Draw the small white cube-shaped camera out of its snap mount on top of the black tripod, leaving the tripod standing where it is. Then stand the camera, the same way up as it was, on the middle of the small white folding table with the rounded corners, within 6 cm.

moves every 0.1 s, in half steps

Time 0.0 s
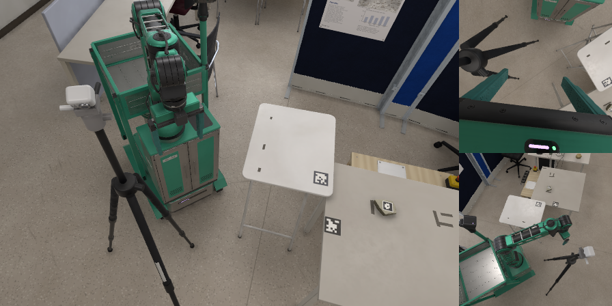C553 R471689400501600499587499550128e437636499

R499498503
R498482505499500498500
R500456512496502497500
R498424517491504496500
R497404520487506493500
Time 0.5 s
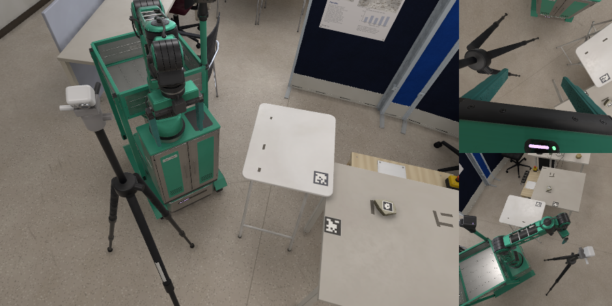C553 R471678402503600495588500548128e437635501

R495394519486506492500
R492398514483506491500
R487398514481508490500
R482396517478510489500
R476396515476510490500
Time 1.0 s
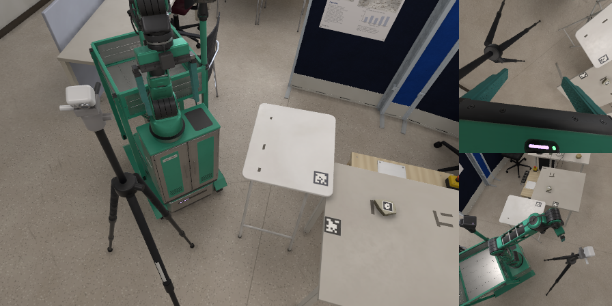C553 R468650406511597477591499542128e434635507

R471400509475510489500
R464402506473512488500
R462404501471512489500
R452406492469512490500
R439408486470512491500
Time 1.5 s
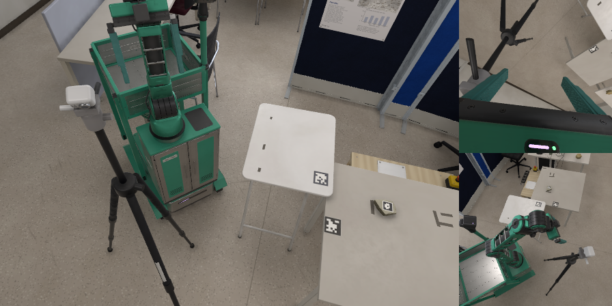C553 R458625405517586452595499532128e432635512

R428410481469514490500
R425420473470514491500
R432436472474510494500
R447458475480508497500
R456470479485506497500
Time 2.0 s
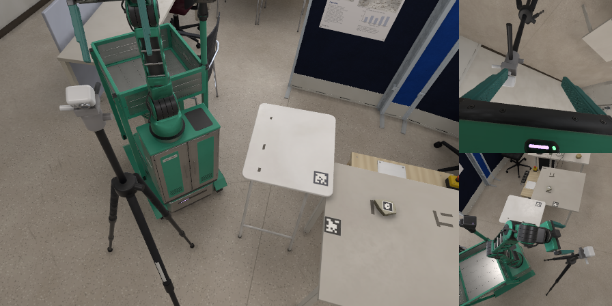C553 R441608399517572433597499524128e430635510

R460472481486506499500e528502439
R460474477487506501500
R454476471487508498500
R452478467487506498500e527520371
R451480465490506499500
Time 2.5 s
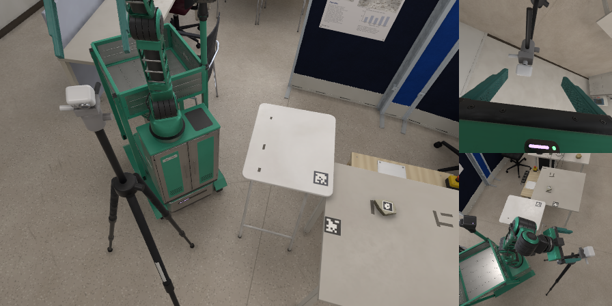C553 R430602391515563424598499519128e436637491

R452484467492504498500e492520411
R462490477495502498500
R480494493
hold
hold
hold
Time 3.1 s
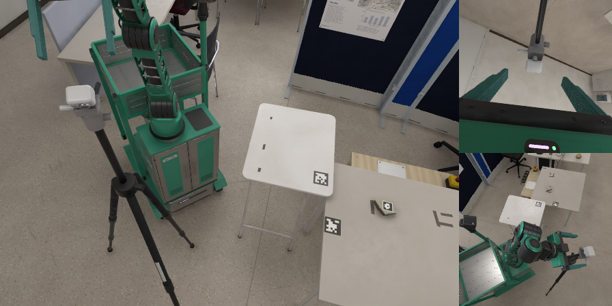C553 R425600387515560422598499518128e433639481

hold
R495498503
R493498504
R493498504
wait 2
R496510484500500500460e512504484
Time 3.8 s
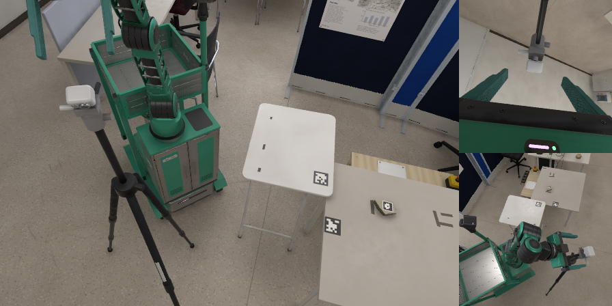C553 R425600387515560422598499518128e432639481

R498526464500500500460
R501540452500500500460
R501546449
R500544450500500500463
R503538455
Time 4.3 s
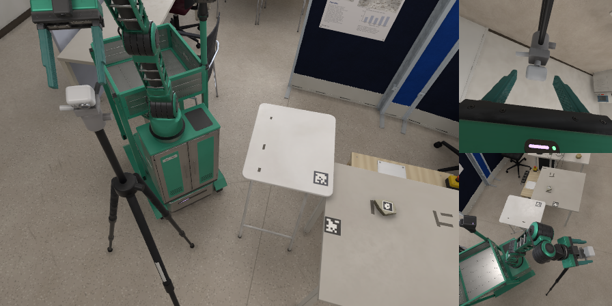C553 R426611374515560421598499518086e433640476

R502530462
R501524470
R498518480
R500512488
R499508494
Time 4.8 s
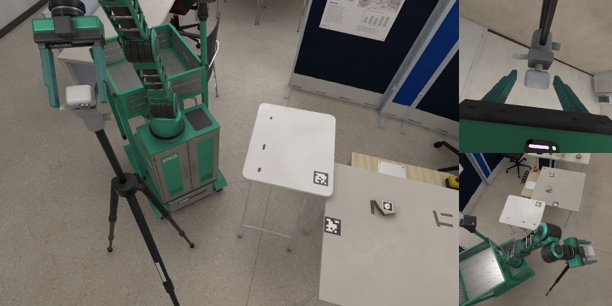C553 R427616367515560421598499518086e434643469

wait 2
R497498504500500500460
R497498504500500500460
R497498504500500500460
hold
R497500504500500500460
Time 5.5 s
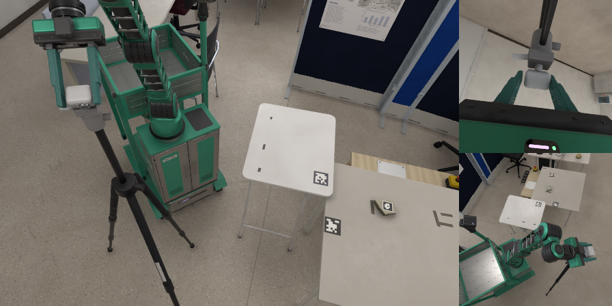C553 R427616367515560422598499518051e434643469

R495500503500500500460
R493500504500500500490
R493500504500500500490
R493500504500500500490
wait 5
R493496504
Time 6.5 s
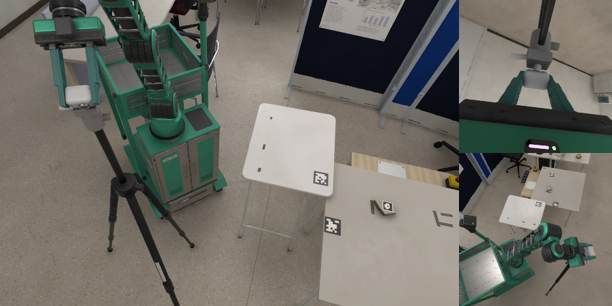C553 R427616367515560422598499518051e434643469

R492492502
R495486503
R497478506
R497476502
R498472501
